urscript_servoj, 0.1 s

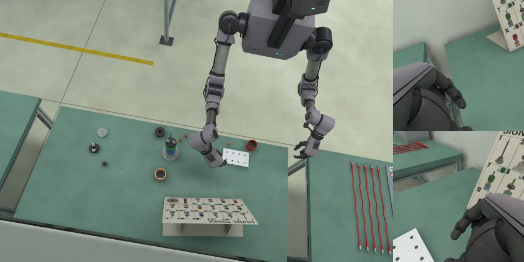R joints 33 0 78 41 -95 -13, 574 -121 152, -37 39 -84, 81 58 -9, 15, tips 15 26 124, 22 67 125, 5 44 75, -11 40 66, -27 38 59. L joints 1 16 122 24 -83 23, 469 279 160, -1 -30 -95, -99 -10 4, 14, tips 15 -26 125, 22 -67 126, 5 -43 74, -11 -40 66, -27 -37 59. Torso joints 481. Base. Camera 1042 -317 1452, -42 3 -91, -15 98 10
servoj([0.5827, -0.0047, 1.3578, 0.7176, -1.6550, -0.2281]) # right
rq_move(216) # right
set_thumb([0.015, 0.026, 0.124]) # right
set_index([0.022, 0.067, 0.125]) # right
set_middle([0.005, 0.044, 0.075]) # right
set_ring([-0.011, 0.040, 0.066]) # right
set_little([-0.027, 0.038, 0.059]) # right
servoj([0.0165, 0.2840, 2.1254, 0.4138, -1.4519, 0.3976]) # left
rq_move(218) # left
set_thumb([0.015, -0.026, 0.125]) # left
set_index([0.022, -0.067, 0.126]) # left
set_middle([0.005, -0.043, 0.074]) # left
set_ring([-0.011, -0.040, 0.066]) # left
set_little([-0.027, -0.037, 0.059]) # left
set_torso([0.481])
set_base([0.000, 0.000, 0.0000])

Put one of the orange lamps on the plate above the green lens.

servoj([0.4322, -0.0186, 1.4904, 0.7210, -1.6532, -0.2211]) # right
rq_move(217) # right
servoj([0.0152, 0.2834, 2.1261, 0.4122, -1.4512, 0.3974]) # left
rq_move(217) # left
set_index([0.023, -0.067, 0.126]) # left
set_base([0.000, 0.000, -0.0001])
